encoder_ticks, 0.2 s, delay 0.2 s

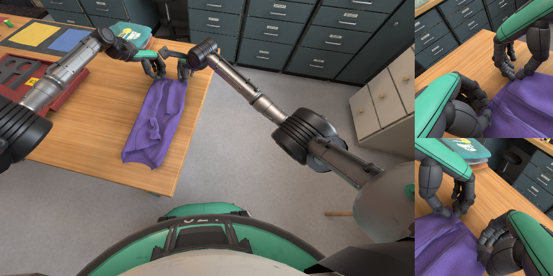R joints 55 4 -47 65 27 -58 36, 639 58 18, -2 26 -96, 99 17 2, 2, tips 17 45 118, 21 60 122, 4 66 123, -12 71 122, -27 70 109. L joints 68 26 -56 49 87 -57 -27, 662 148 18, -14 -22 -97, -80 60 -2, 6, tips 17 -42 119, 21 -60 122, 4 -65 123, -13 -67 122, -28 -68 109. Torso joints 227. Base. Head -4 54. Camera 131 -5 478, 46 -4 -88, -7 -100 1
2678,2094,1515,2787,2350,1391,2463,2,17,45,118,21,60,122,4,66,123,-12,71,122,-27,70,109,2820,2347,1413,2604,3041,1403,1745,6,17,-42,119,21,-60,122,4,-65,123,-13,-67,122,-28,-68,109,227,0,0,2048,2003,2662

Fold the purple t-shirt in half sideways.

2670,2098,1515,2795,2352,1385,2467,0,17,53,117,20,52,121,4,59,122,-12,59,122,-27,62,109,2817,2353,1414,2610,3041,1400,1748,0,18,-53,116,20,-51,121,4,-57,122,-13,-60,122,-28,-61,109,227,0,0,2048,2004,2662
